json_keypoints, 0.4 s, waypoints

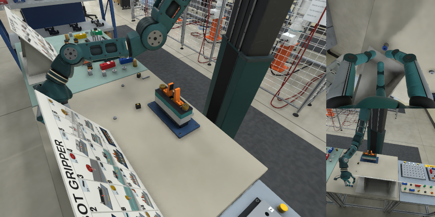R 598 201 73, 4 37 -93, -90 -38 -19, 27, tips 0 -22 152, 19 11 152, -19 11 152. Base. Camera 330 658 551, -13 -72 -68, -99 15 4
{"arm": {"points": [594.2, 156.3, 183.8, 619.7, 209.9, 76.9, 577.3, 192.0, 68.1], "thumb": [0.0, -21.9, 152.2], "index": [19.0, 11.0, 152.2], "middle": [-18.5, 10.7, 152.0]}, "base": [0.0, 0.0, 0.000]}

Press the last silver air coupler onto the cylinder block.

{"arm": {"points": [593.8, 155.8, 166.1, 619.0, 209.7, 59.3, 577.7, 191.2, 50.2], "thumb": [0.0, -21.5, 152.3], "index": [19.1, 10.5, 152.2], "middle": [-18.2, 10.5, 152.1]}, "base": [-0.1, 0.0, 0.000]}
